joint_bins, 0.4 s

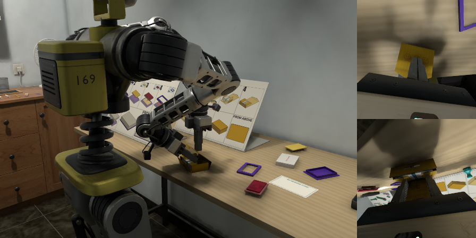R joints 76 -14 -132 105 -142 103 -28, 326 13 41, 75 -20 -64, 26 97 0, 46. L joints 103 3 -131 103 -84 48 77, 355 4 72, 0 -1 -100, -26 -96 0, 1. Torso joints 481. Base. Camera -330 -755 461, 60 76 -27, 78 -62 -1

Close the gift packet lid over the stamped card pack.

128 128 128 128 128 128 128 108 127 128 129 126 131 130 124 12 128 128 128 128
